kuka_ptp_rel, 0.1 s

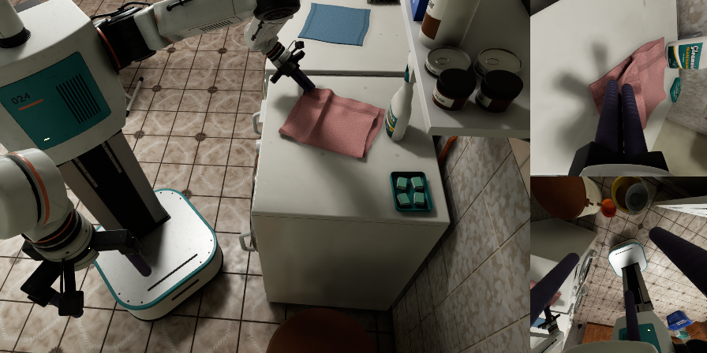R joints 146 19 43 91 117 91 -9, 590 -97 1212, 0 -1 -100, 41 -91 0, 116. L joints 117 39 -64 123 -79 95 -90, 238 711 894, 63 35 -69, 64 28 72, 9. Torso joints 784. Camera 951 -16 1789, -48 33 -81, 64 77 -5

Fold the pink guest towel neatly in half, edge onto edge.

L: PTP_REL {A1 0.08, A2 0.23, A3 -0.15, A4 0.24, A5 -0.27, A6 0.34, A7 -0.48}
L: GRIP(6.2)
